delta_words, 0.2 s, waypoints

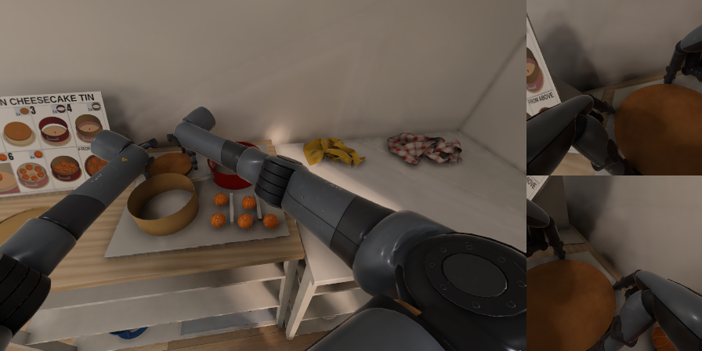R -278 497 635, -12 99 -7, -50 0 87, 69, tips 17 -11 122, 29 104 124, 6 44 75, -13 40 67. L -410 498 546, 12 99 9, 62 0 -78, 68, tips 17 11 123, 29 -104 124, 6 -44 75, -13 -40 67. Base. Head -28 43. Camera 517, 0 68 73, 100 0 0

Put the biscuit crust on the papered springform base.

R left 2 down 4 tipaway 0 close 1t500500500i500500500m500499500r500499500 L right 1 down 4 tipaway 0 open 1t500500500i500500500m500500500r500500500 E500500
